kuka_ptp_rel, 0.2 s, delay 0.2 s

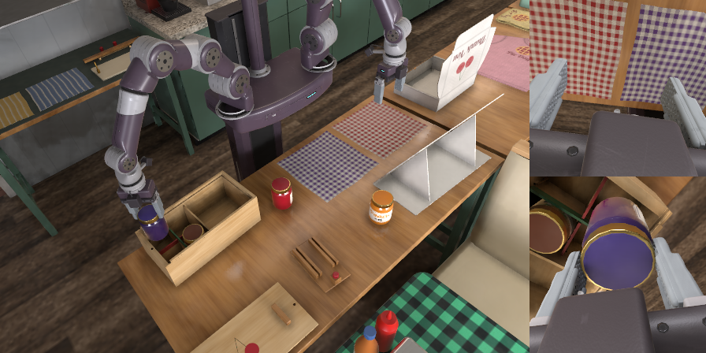R joints 75 34 21 89 0 37 -36, 169 -602 206, 0 0 -100, -63 -77 0, 66. L joints 16 5 19 125 0 31 -16, 328 262 283, 0 0 -100, 0 -100 0, 94. Torso joints 807. Base. Camera 1033 -702 1092, -60 36 -71, 60 79 -10

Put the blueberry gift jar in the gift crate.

R: PTP_REL {A1 0.01, A2 1.67, A3 0.87, A4 -0.49, A5 0.01, A6 -2.05, A7 -0.03}
R: GRIP(58.3)
